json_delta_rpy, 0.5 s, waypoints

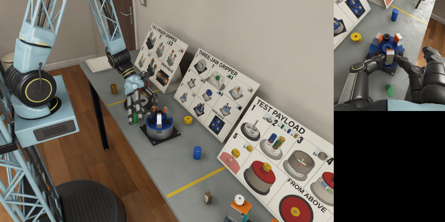R 492 -83 109, 25 -66 -71, -89 -44 11, 11, tips 0 -19 175, 30 95 176, 0 16 177, -30 108 170. Camera 153 -910 784, 36 71 -61, 89 -45 0

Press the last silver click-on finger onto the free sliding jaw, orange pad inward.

{"arm": {"position": {"x": -0.1, "y": -0.7, "z": 12.2}, "grip": 0.00, "thumb": {"thumb_x": 0.0, "thumb_y": 28.0, "thumb_z": -14.4}, "index": {"index_x": 0.0, "index_y": 0.7, "index_z": -0.6}, "middle": {"middle_x": 0.0, "middle_y": -42.3, "middle_z": -25.6}, "ring": {"ring_x": 0.0, "ring_y": 0.2, "ring_z": 0.1}}}
